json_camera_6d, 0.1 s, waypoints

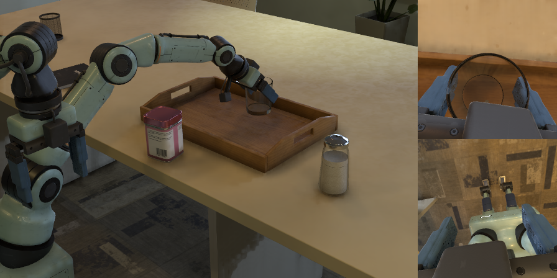R -252 66 987, 4 89 46, -70 35 -63, 94. L 150 -132 1739, 55 43 72, 64 33 -69, 82. Camera 747, -3 -89 -46
{"right": {"position": [-0.252, 0.066, 0.987], "rotation": [0.717, 0.296, -0.631, -0.696, 0.350, -0.627], "gripper": 0.094}, "left": {"position": [0.150, -0.132, 1.739], "rotation": [0.534, -0.841, 0.093, 0.643, 0.331, -0.691], "gripper": 0.082}}

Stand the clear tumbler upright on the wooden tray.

{"right": {"position": [-0.253, 0.067, 0.987], "rotation": [0.717, 0.296, -0.631, -0.697, 0.350, -0.626], "gripper": 0.094}, "left": {"position": [0.150, -0.128, 1.740], "rotation": [0.534, -0.841, 0.093, 0.642, 0.331, -0.691], "gripper": 0.076}}
